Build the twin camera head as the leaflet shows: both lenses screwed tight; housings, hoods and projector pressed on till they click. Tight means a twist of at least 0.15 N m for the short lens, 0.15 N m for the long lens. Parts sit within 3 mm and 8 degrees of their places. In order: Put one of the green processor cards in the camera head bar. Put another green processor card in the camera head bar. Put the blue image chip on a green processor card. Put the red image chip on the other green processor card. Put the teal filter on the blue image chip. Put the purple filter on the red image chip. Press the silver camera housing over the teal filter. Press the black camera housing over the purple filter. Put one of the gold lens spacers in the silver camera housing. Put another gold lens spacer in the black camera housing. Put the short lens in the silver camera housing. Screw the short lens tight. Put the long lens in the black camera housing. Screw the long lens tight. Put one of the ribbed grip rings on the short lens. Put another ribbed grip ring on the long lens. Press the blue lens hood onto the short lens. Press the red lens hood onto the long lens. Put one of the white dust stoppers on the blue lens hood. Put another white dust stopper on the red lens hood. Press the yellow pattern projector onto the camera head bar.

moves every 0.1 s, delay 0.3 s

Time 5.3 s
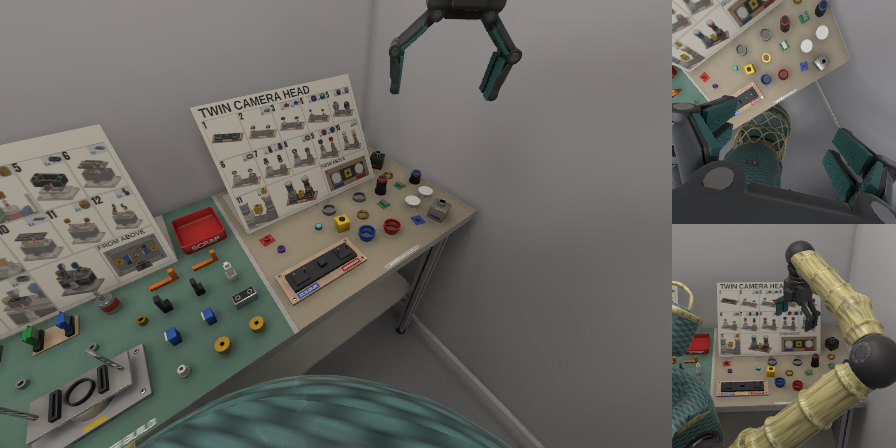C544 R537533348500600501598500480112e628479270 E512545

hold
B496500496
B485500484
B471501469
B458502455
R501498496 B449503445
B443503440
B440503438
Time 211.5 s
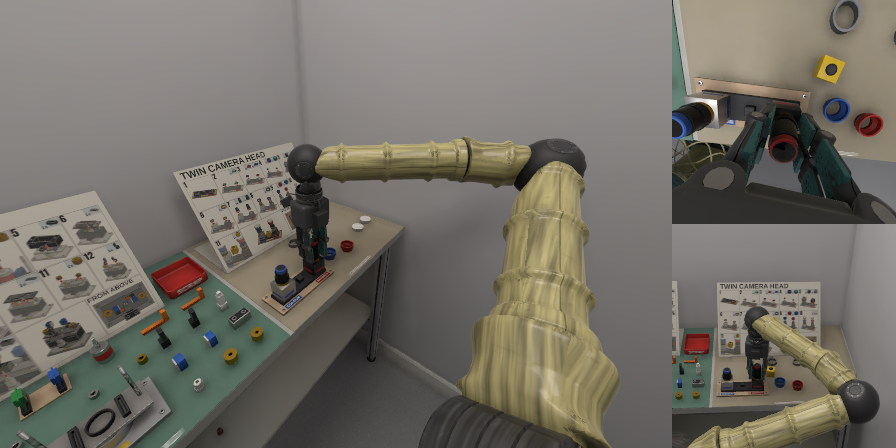C531 R484604386500600500578500563032e603543374 E459531

R499500500500529500500
R499500499500523500492
R500499499500512500500
R500499500500503500492
hold
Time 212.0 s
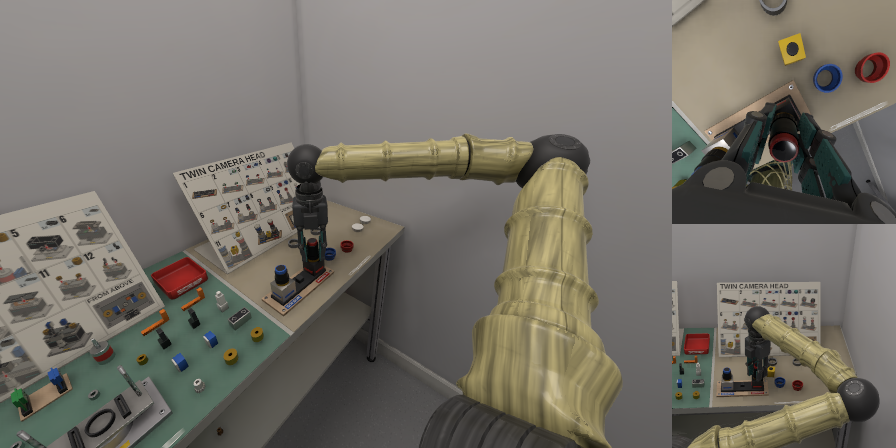C531 R484604386500600500599500512032e603541373 E459531

R499499499501502499500
R499499499501506499500e499501501
R500499500500509500500
R500499500500510501500
R500499500500508500500
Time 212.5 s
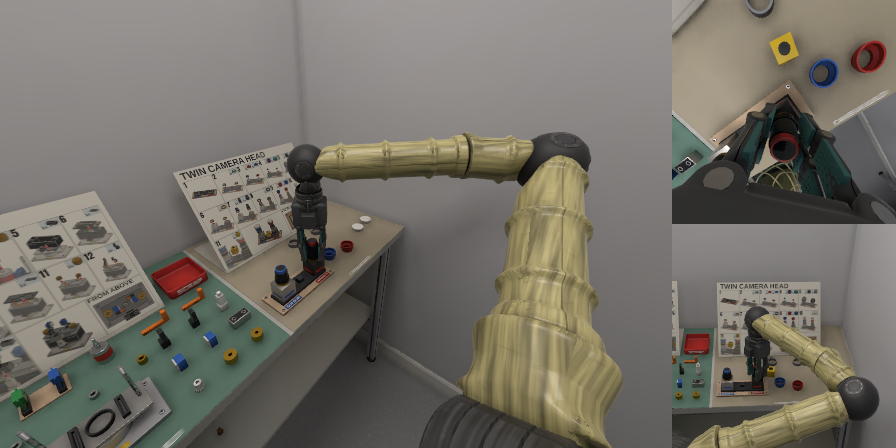C531 R484604386500600500600500500031e603540373 E459531

hold
hold
hold
hold
R500499499500501500490
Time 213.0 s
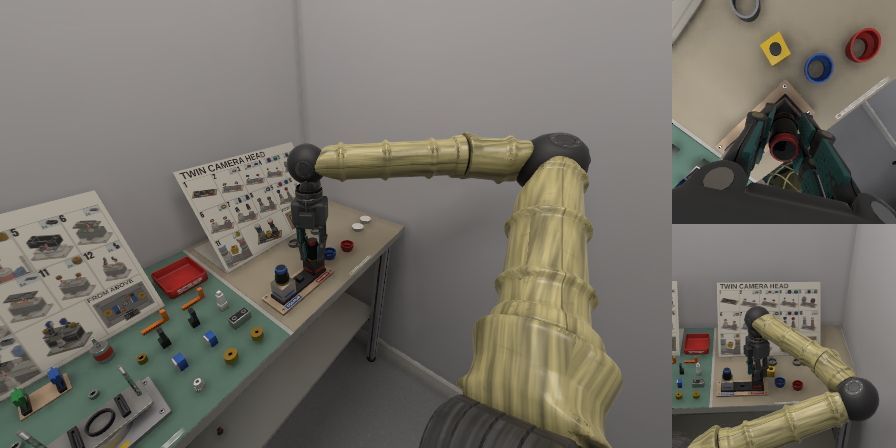C531 R484604386500600500599500489031e603541373 E459531

hold
R500500499
R500502499
R500504500
R500506500
R500508500
R501510500
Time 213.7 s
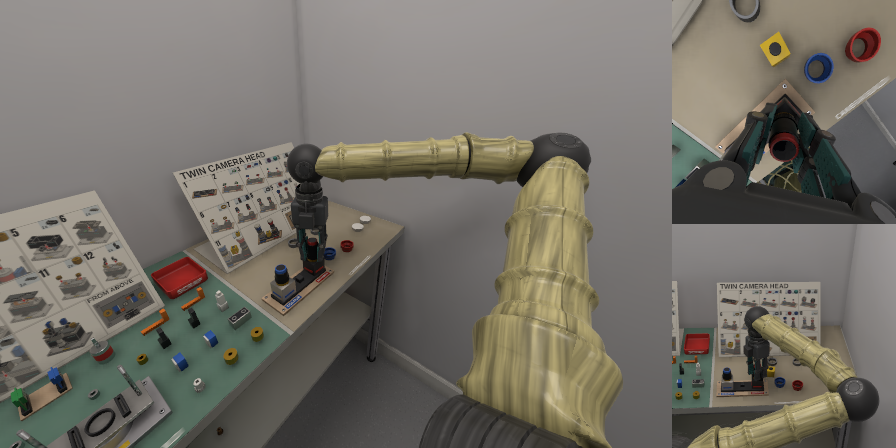C531 R484604386500600500599500489031e603541373 E459531

R501511500
hold
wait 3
R500507500
R500505500
R500503500
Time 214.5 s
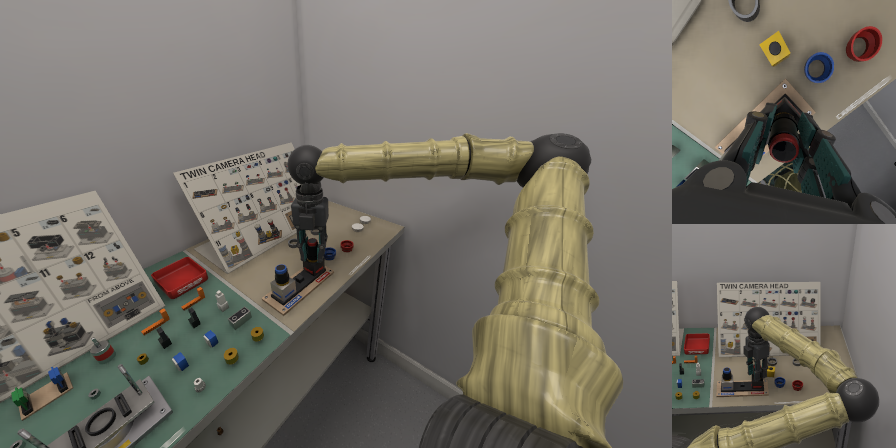C531 R484605387500600500599500488031e603541374 E459531

R500502500
hold
R500501500
hold
hold
R500501500500501499510
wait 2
R499500500500500500500
R499497499
R500489499
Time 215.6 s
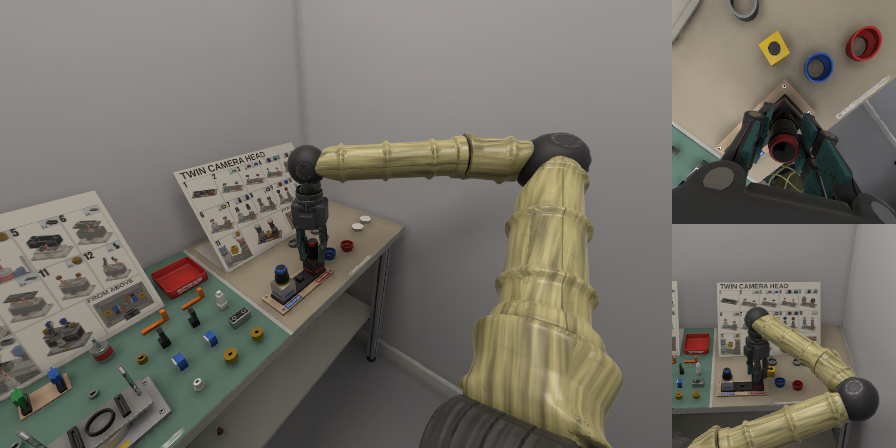C531 R484605386500600500599500488041e603541373 E459531

R500478499
R500468499e500492497
R499464502500497500510e498490497
R498471508500491500500e496492499
R496481515500485500500
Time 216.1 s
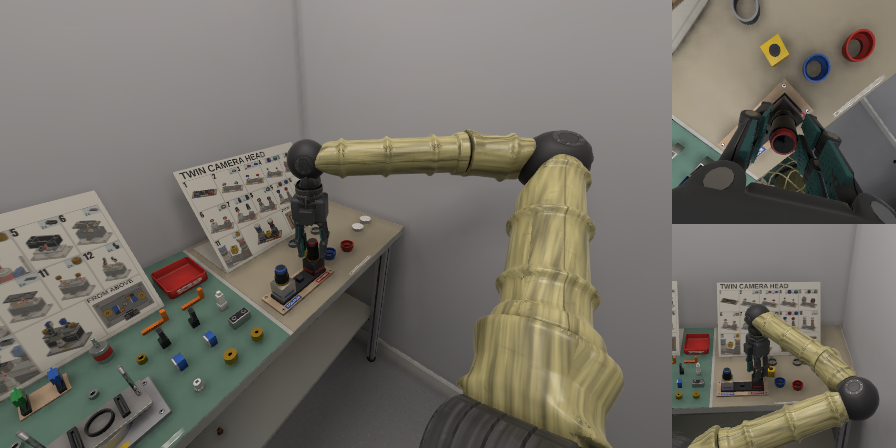C531 R484600386500600500599500488041e603539372 E459531

R492493523500483499500
R487501528500482499500
R484506529500481500500
R485508528500481500500
R486511527501481501500
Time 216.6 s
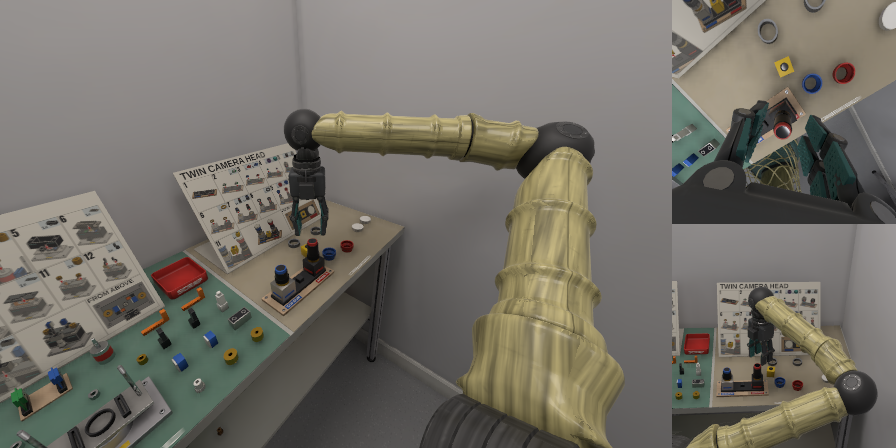C531 R483588391500600500600500503051e600535373 E459531

R485514526501481501500e483503510
R485516525500482500500e482505511
R485518525500482500500
R486520523501481501500
R487522520501481501500
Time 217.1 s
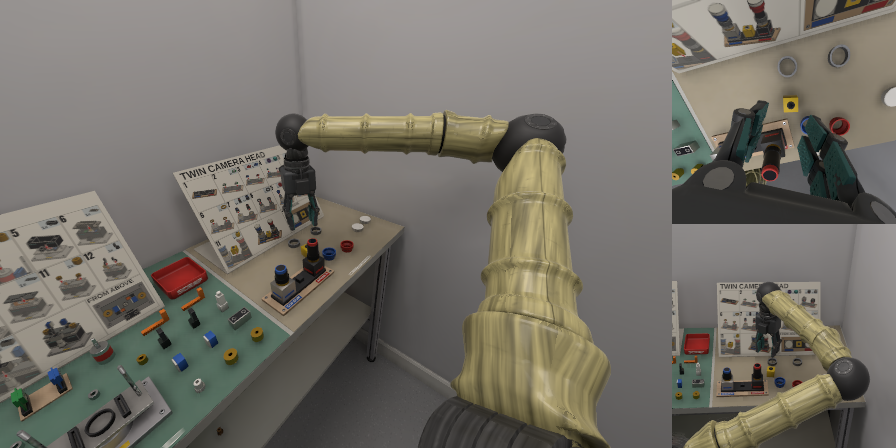C531 R475593408500600500591500541051e590533377 E459531

R488524518501481501500
R489525514501483500500
R493522509501486500500e492510507
R496516504501490500500
R498508501
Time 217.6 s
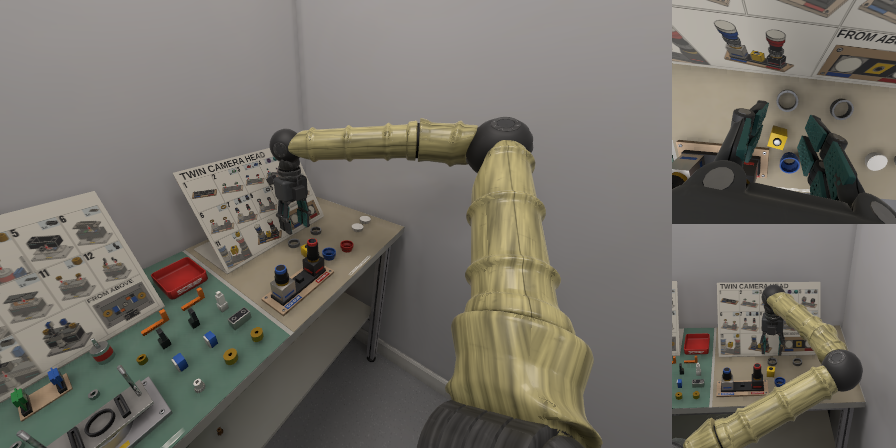C531 R467604420500600499572500570051e580535382 E459531

hold
hold
hold
hold
R499504500
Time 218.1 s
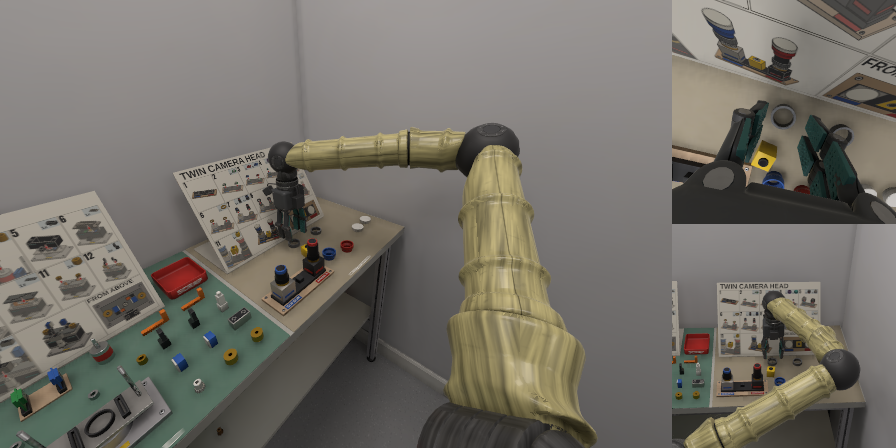C531 R465611422501600500560500580051e577538384 E459531

R499509499
R499514499
R499516499
R499514499
R500511499
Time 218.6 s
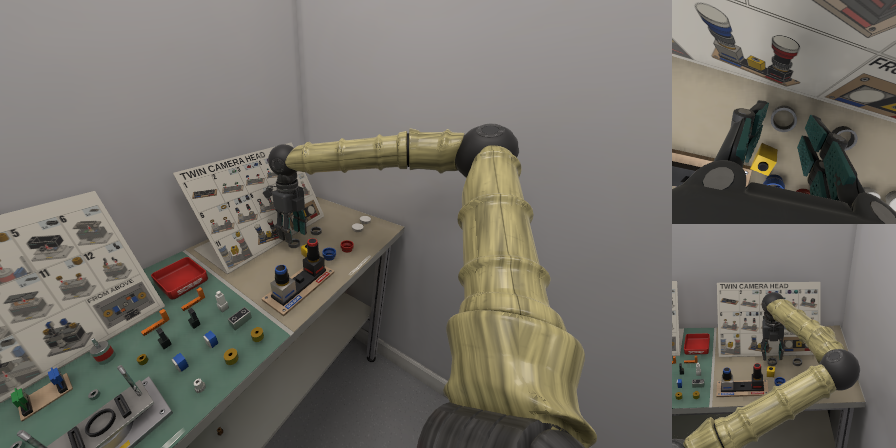C531 R465614422501600500560499580051e577539384 E459531

R500507499
R500504500
hold
hold
R500499499500500500479
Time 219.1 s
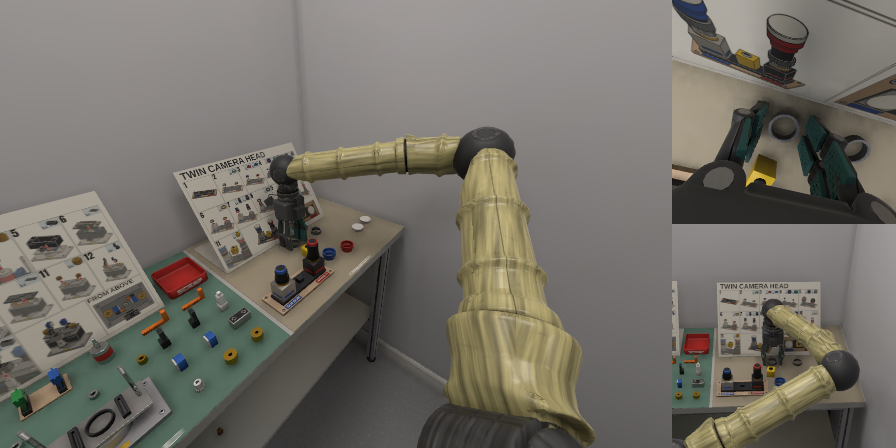C531 R465620422500600500560499580051e576540385 E459531

hold
hold
hold
R499498499
R499490499500500500494
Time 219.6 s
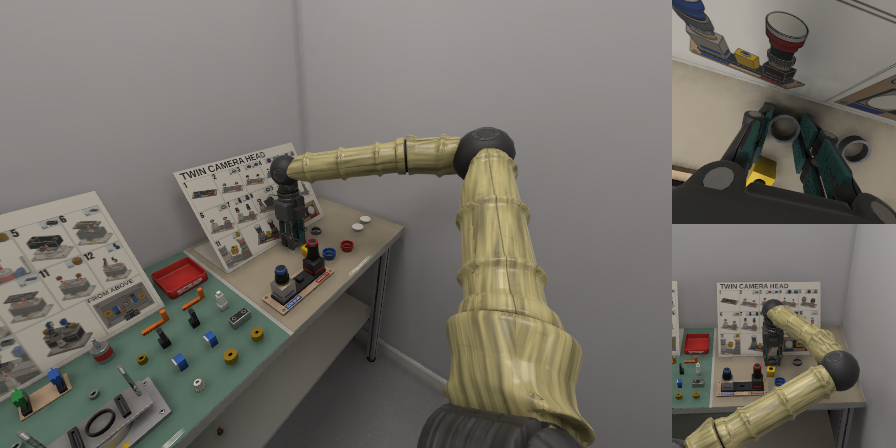C531 R465620422500600500560500580036e576540385 E459531

R500480497e503497498
R500468489e507494495
R501460479e509489492
R501459467e510486491
R501463458e511487491
R502470452
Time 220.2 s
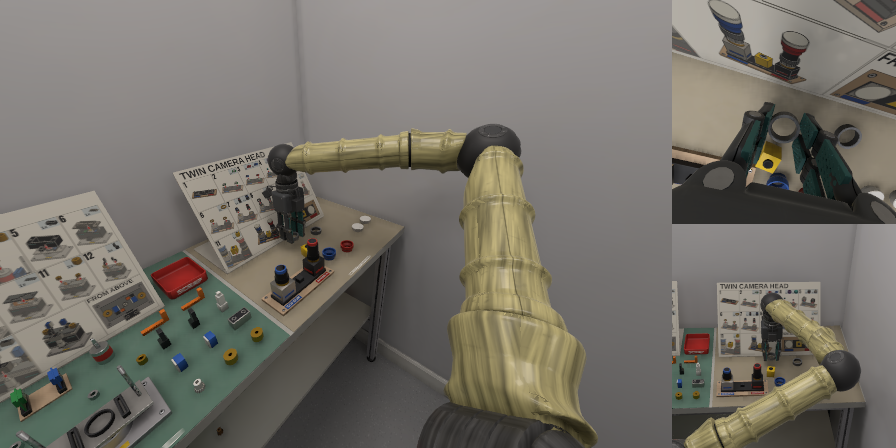C531 R465612420500600500561500580035e578539384 E459531

R502476449
R502480447
R501483445e507492493
R501488445e505494495
R502494447
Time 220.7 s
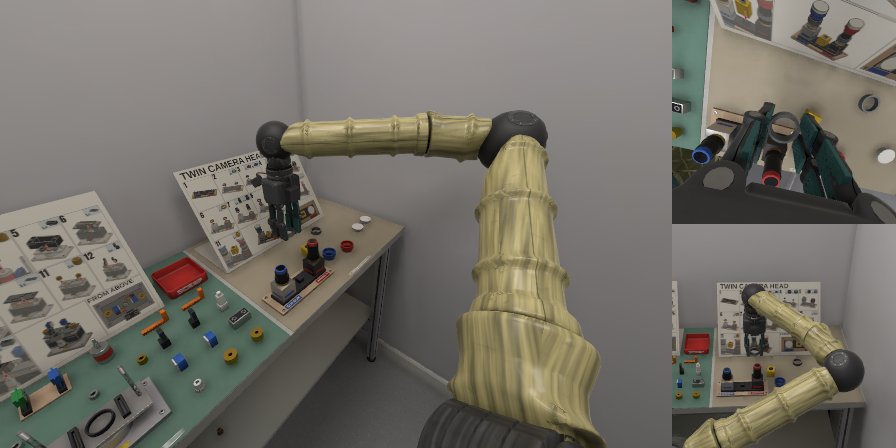C531 R466593395500600501561499580035e584532379 E459531

R502501453
R501507462
R500511477
R500513490
R500509497
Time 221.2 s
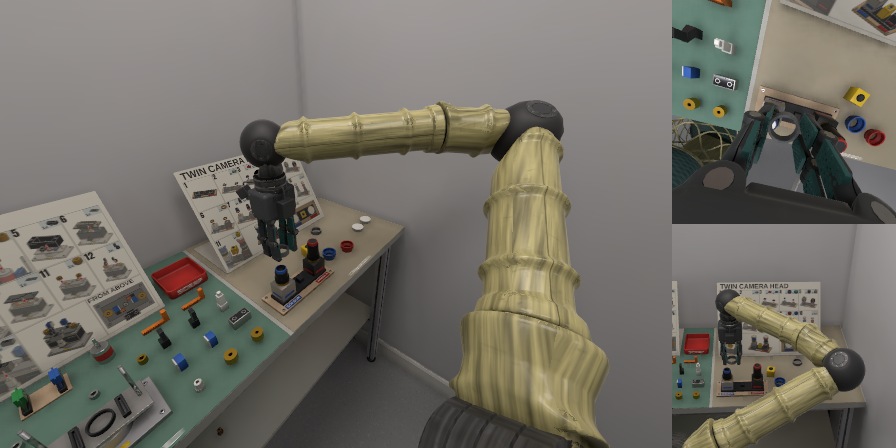C531 R467589371500600501561499580035e587527376 E459531

hold
hold
hold
hold
hold
hold
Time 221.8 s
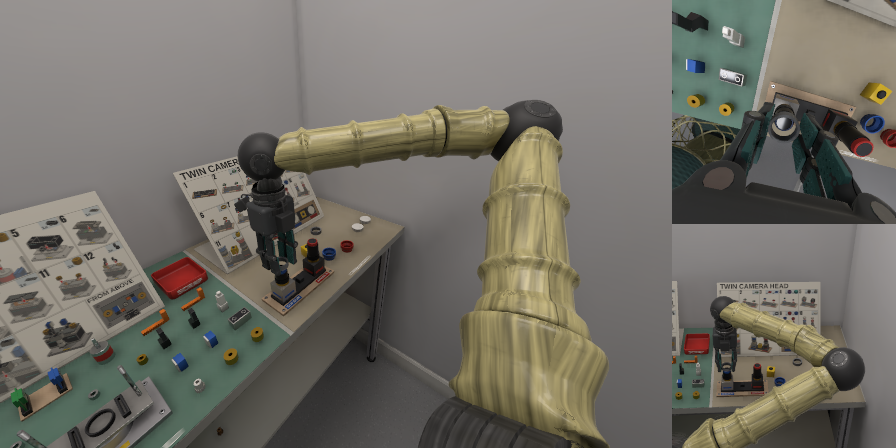C531 R468594364500600500560500580035e586527376 E459531

R499501500
R500503500
R500504500
R500505500e500506503
R500505500
R500505500
R499505499
R499505499
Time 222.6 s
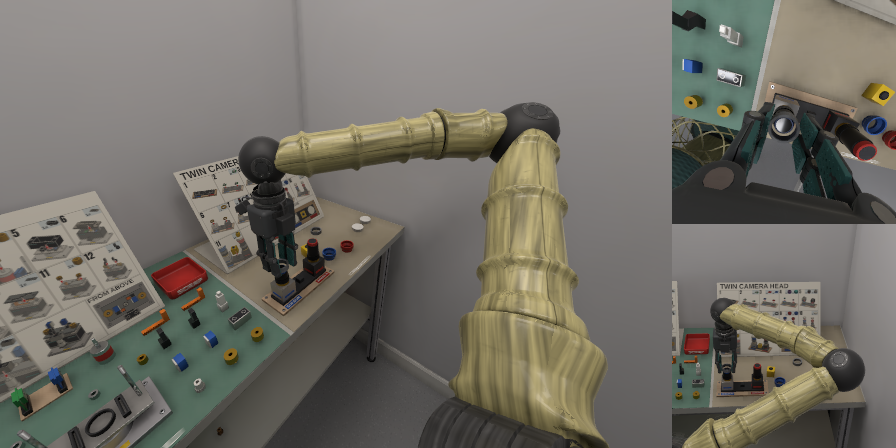C531 R468596364500600500560500580035e586528376 E459531

R500505500
R500505500
R500506500
R499505500
R500505500
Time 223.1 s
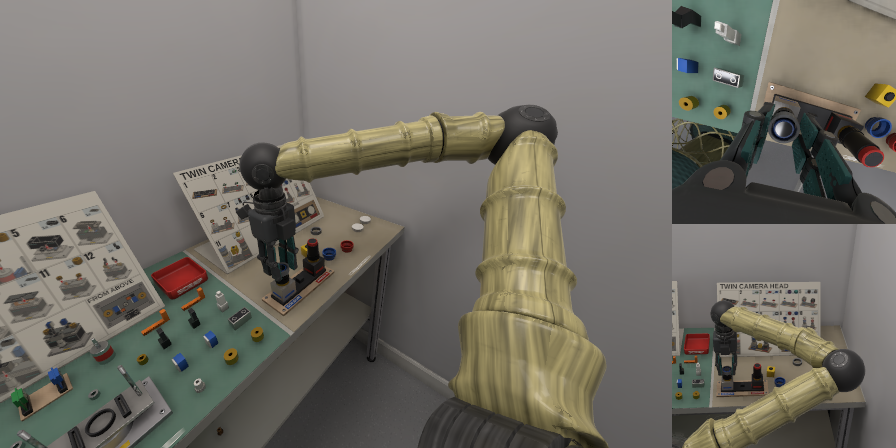C531 R468598364500600500560500580035e586529377 E459531

R500505500
R500504500
hold
hold
R500500500
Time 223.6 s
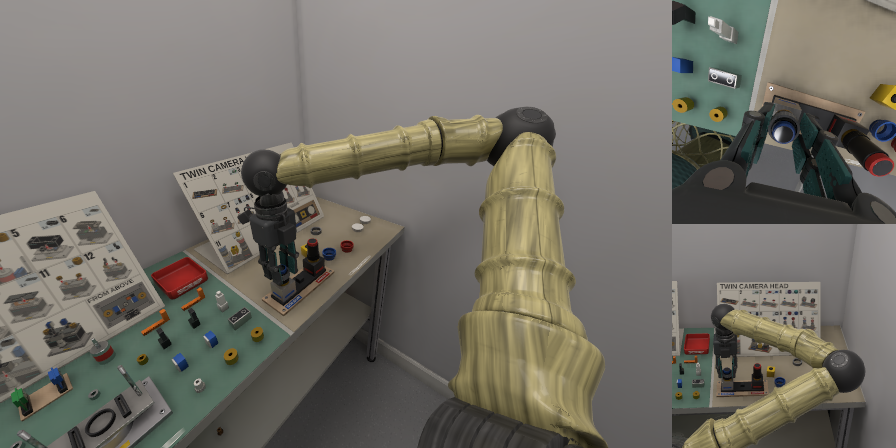C531 R468602364500600500560500580035e586530378 E459531

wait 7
R500500500500500500510
hold
hold
hold
R499497499
R499490499
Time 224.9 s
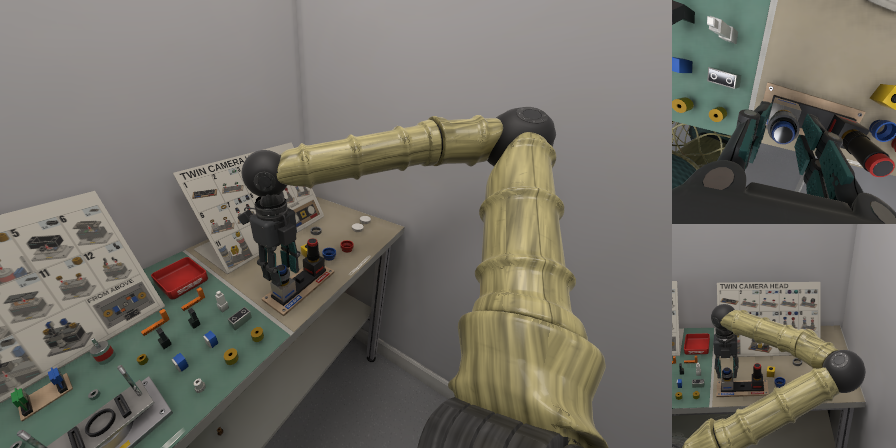C531 R468602365500600500560500580046e586530377 E459531

R500481499500500500505
R500473501
R501470506
R503477521e505501498
R506488536e509509501
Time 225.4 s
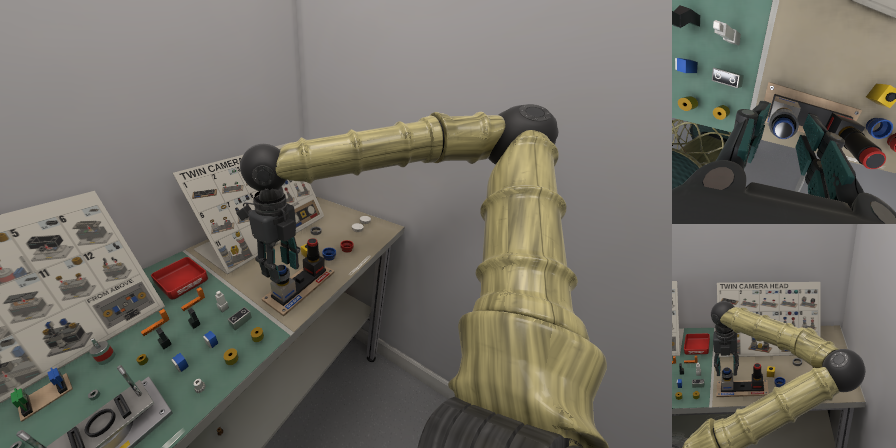C531 R468597364500600500560500580050e586529376 E459531

R509498548e508513503
R510502553e507513503
R510506554e505514504
R510508554
R510511554
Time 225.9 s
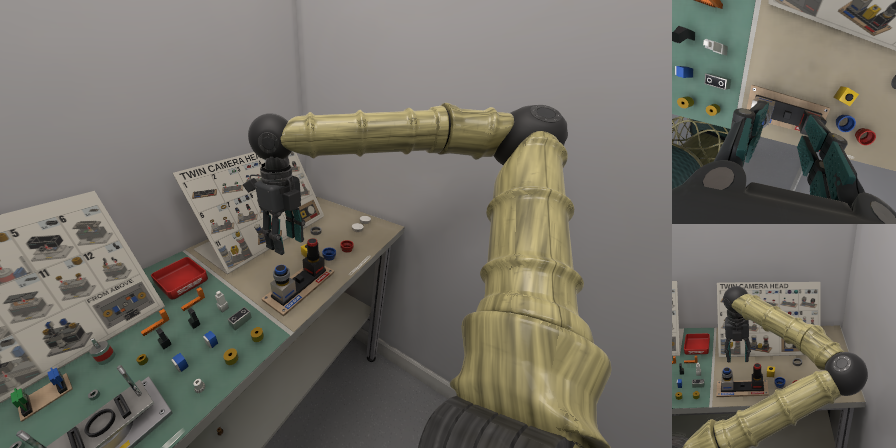C531 R470588379500600500560500580051e589530376 E459531

R509512554
R509514553e497510506
R509517552e495511507
R510520552e494510507
R509521550e492509507
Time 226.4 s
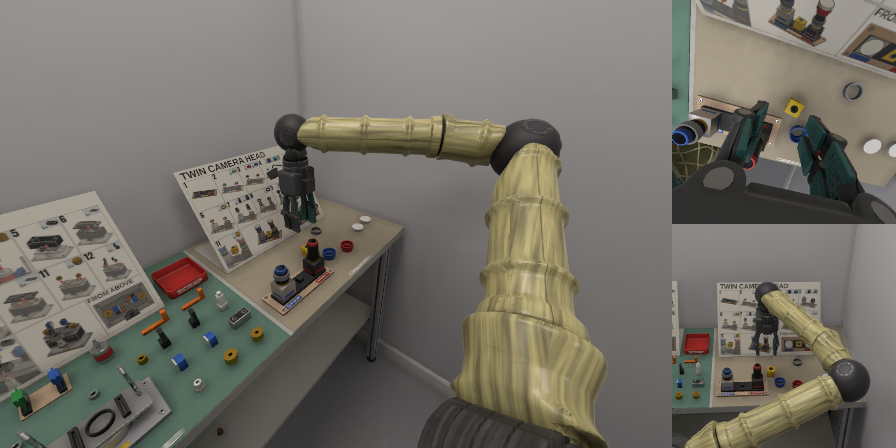C531 R475593408500600499560501580051e590536378 E459531

R507524544
R506527537
R504524524
R502518511
R500509503
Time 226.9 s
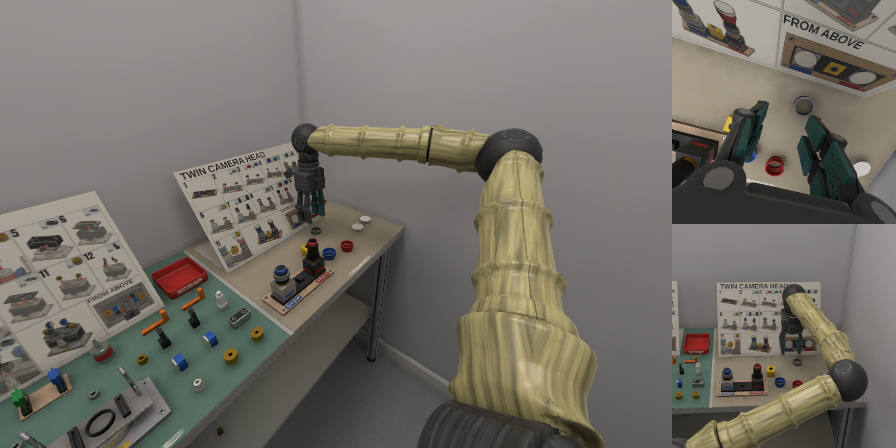C531 R480603435500600499561501580051e586541382 E459531

hold
hold
hold
hold
R500504499
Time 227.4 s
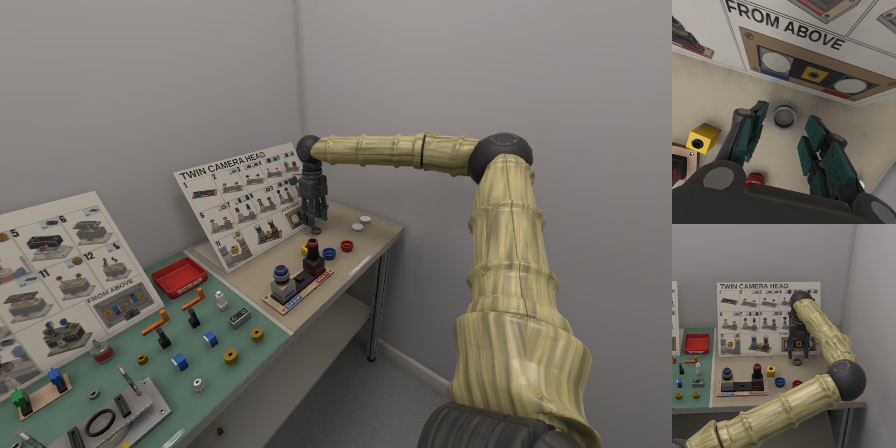C531 R481611442500600500560500580051e584543383 E459531

R501509499500499500500
R501514500
R501516500
R500514499
R500510499e501507502
R500506499
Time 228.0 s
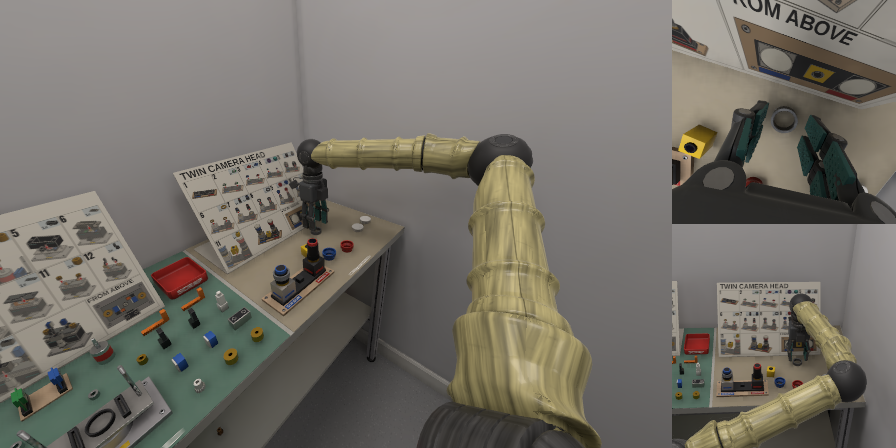C531 R481615442500600500560500580051e585544383 E459531

R500504500
hold
hold
R499499499500500500480
hold
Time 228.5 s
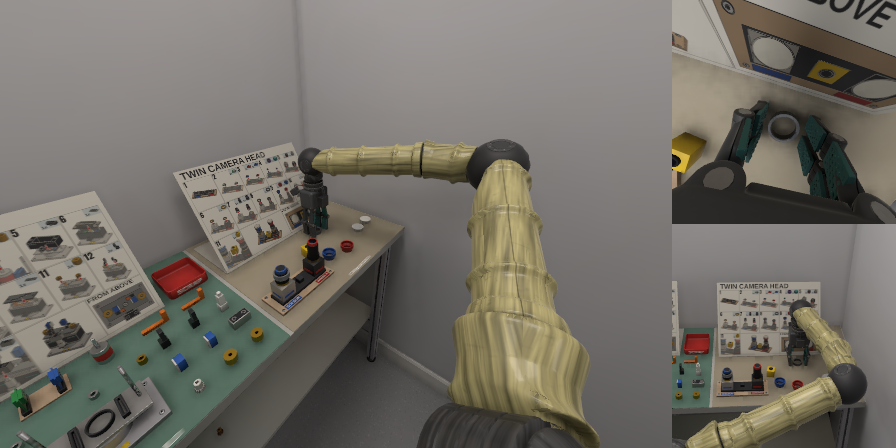C531 R481620441500600500560500580051e585546384 E459531

hold
hold
R500498500
R500490499500500500492
R500480497
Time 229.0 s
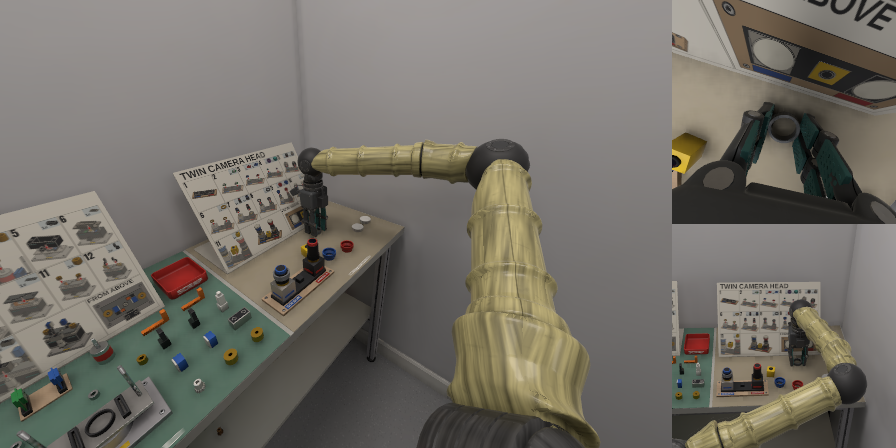C531 R481620442500600500560500580037e585546384 E459531

R500467490
R500458482e508490493
R501455471e513491491
R501459462e515491490
R501465455e516491489
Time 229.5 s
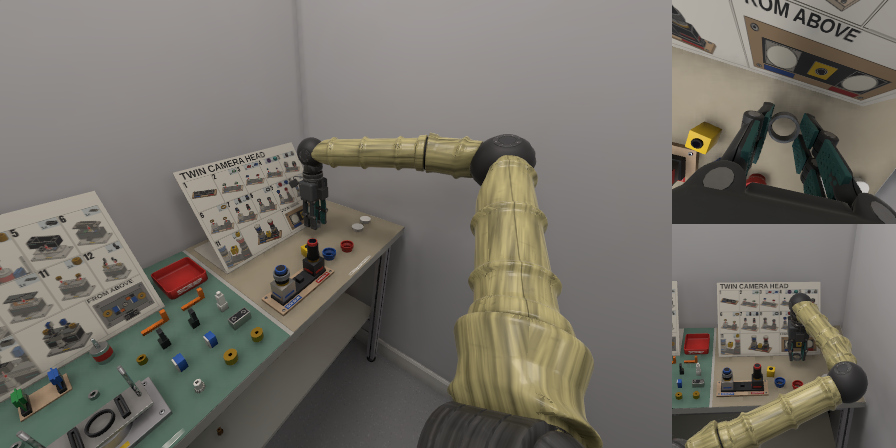C531 R481613440500600500560500580036e586543383 E459531

R502470451e516495490
R502475448e516498491
R502480446
R501486445
R501491447
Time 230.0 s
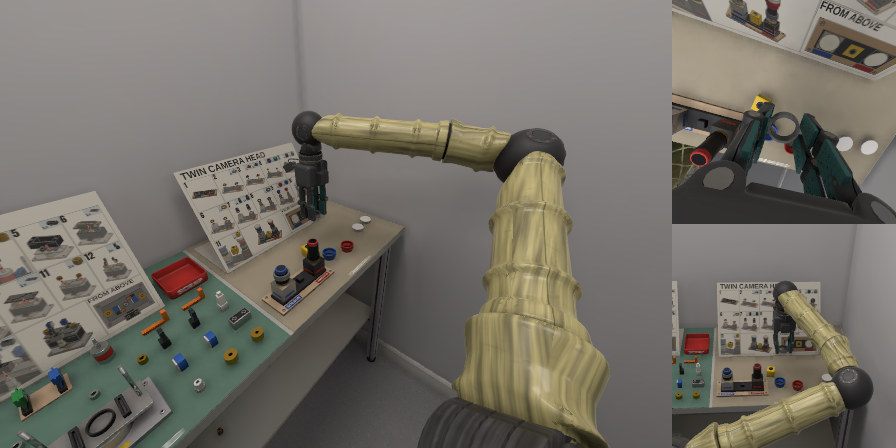C531 R483591417500600501560499580036e594540378 E459531

R501498453
R501505463
R501511477e504507500
R500513489
R500509497
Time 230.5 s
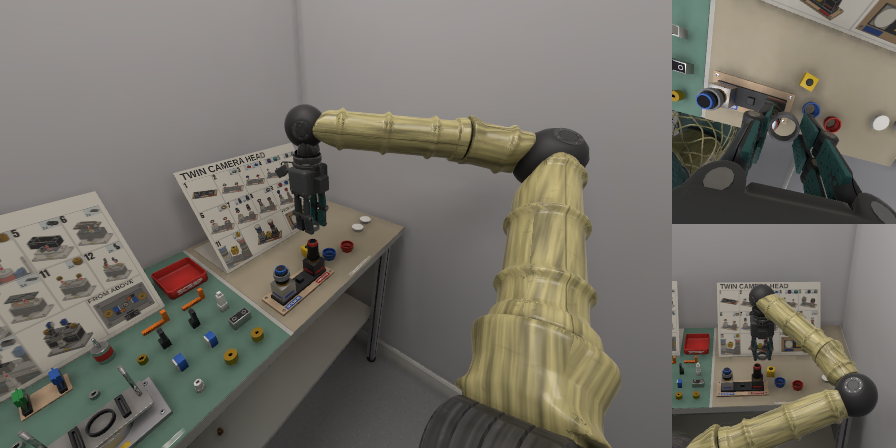C531 R484586392500600501560499580036e601538373 E459531

hold
hold
R499500499
hold
hold
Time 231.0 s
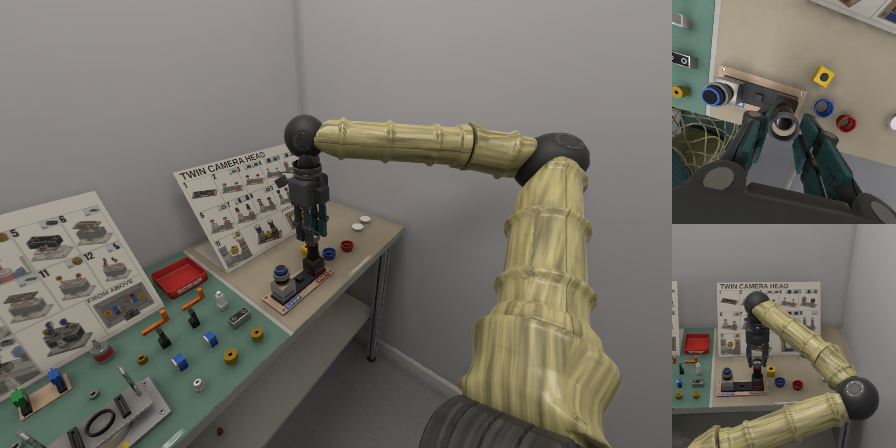C531 R484590386500600500560500580036e603541373 E459531

hold
R500500500
R500502500
R500504500
R499505500
R499506500
R500506499
R500505499
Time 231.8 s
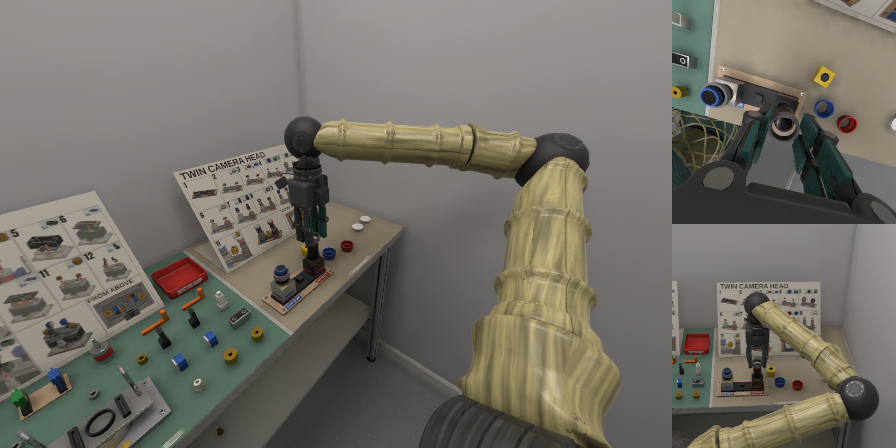C531 R484591386500600500560500580036e603541373 E459531

R500504499
R499505499
R499505500
R500506500
R500505499
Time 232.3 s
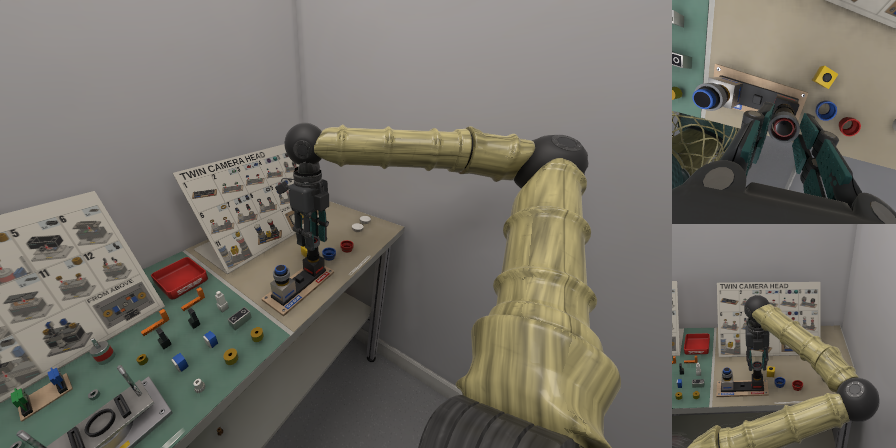C531 R484594386500600500560500580036e603542374 E459531

R500505499
R499505500
R499505500
R500505499
R500506499
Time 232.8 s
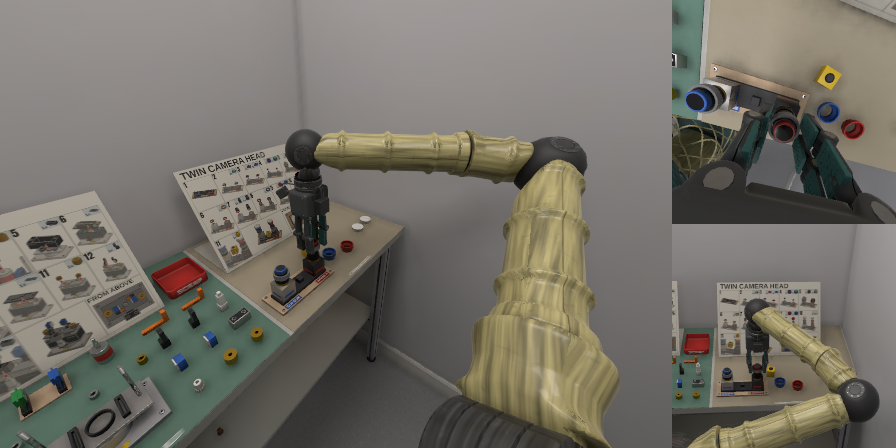C531 R484597386500600500560500580036e603543374 E459531

R500506500
R499505500
R499505499
R500504499
hold
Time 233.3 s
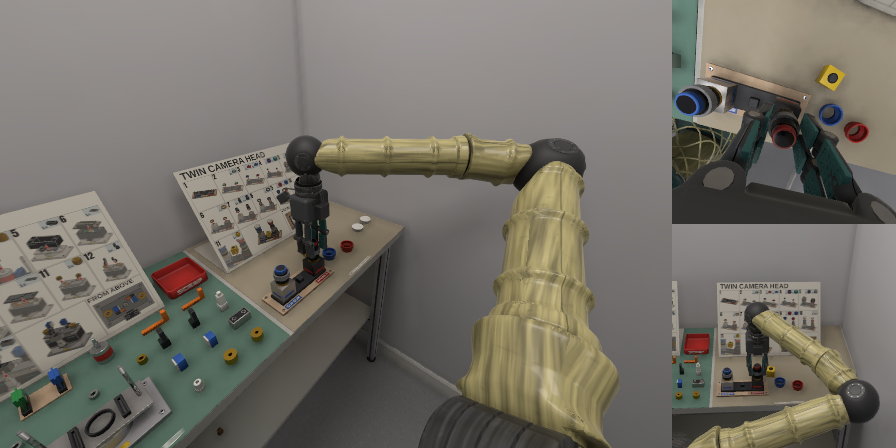C531 R484600386500600500560500580036e603543374 E459531

hold
R500501500500501500510
R500501500500501500509
hold
hold
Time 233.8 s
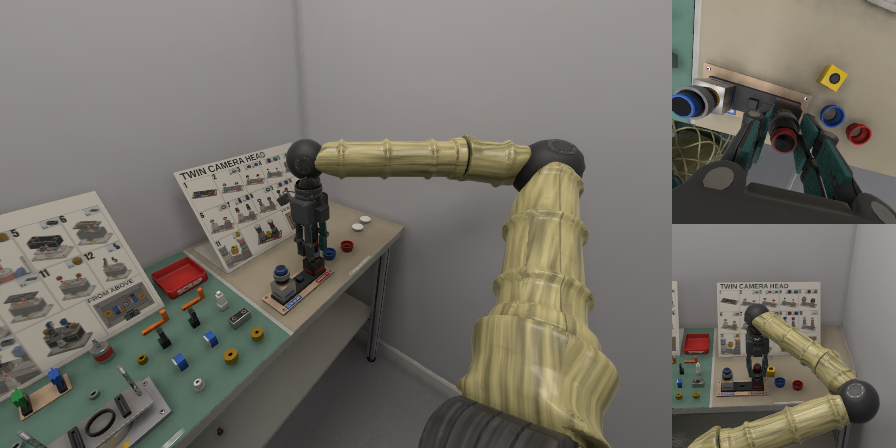C531 R484602386500600500560500580036e603544374 E459531

R499495499
R499487499e499498500
R500475499500499500508e499494498
R500463500e499490497
R504459508
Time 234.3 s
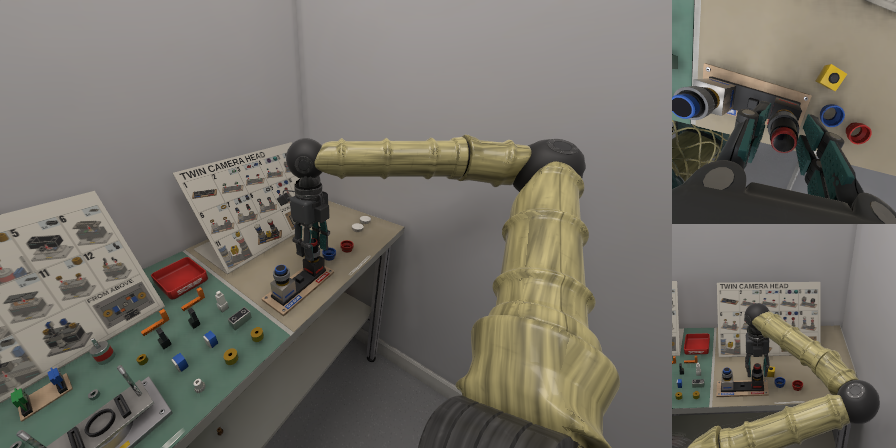C531 R484601386500600500560500580046e603544374 E459531

R509465519
R515482529
R518504536
R517526534
R513541526e508524503
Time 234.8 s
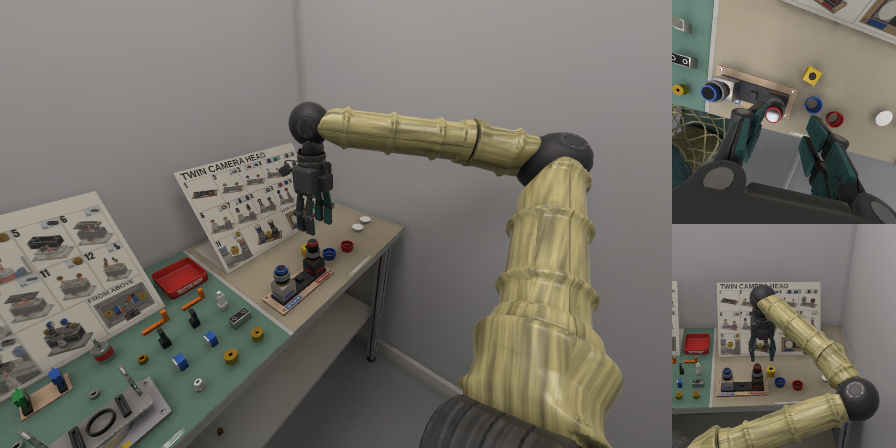C531 R487583392500600500560500580053e604540373 E459531

R508547515
R504547507
R501539502
R500528500
R500516500
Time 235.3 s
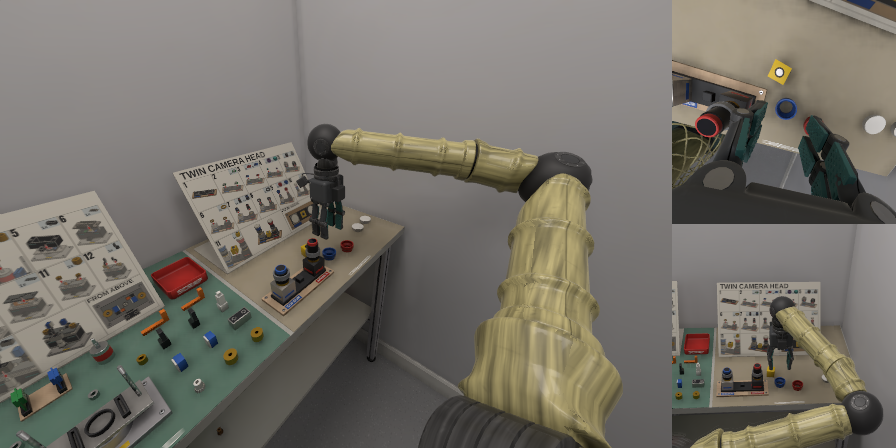C531 R494600406500600499560501580053e608550373 E459531

hold
hold
R499499499
hold
hold
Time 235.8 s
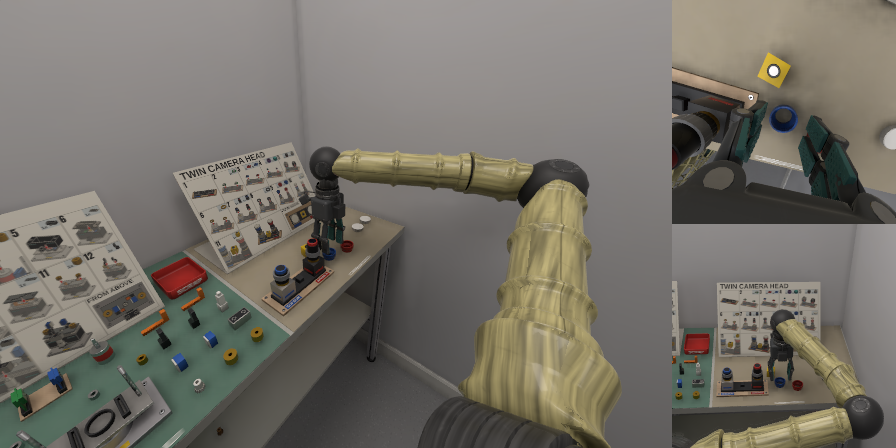C531 R494611406500600500560500580054e609553374 E459531

R499507499
R499514499
R500516499
R500514499
R500510499
R499505500
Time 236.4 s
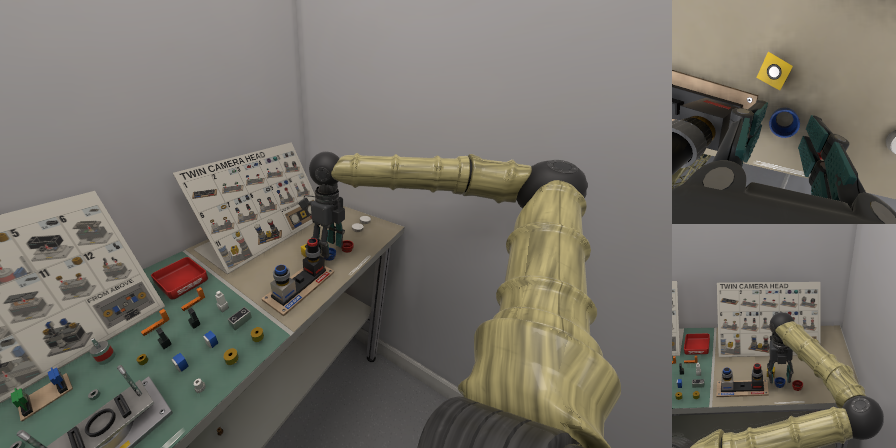C531 R494615406500600500560500580053e609554374 E459531

R500501500
hold
R500499499500500500473
hold
hold
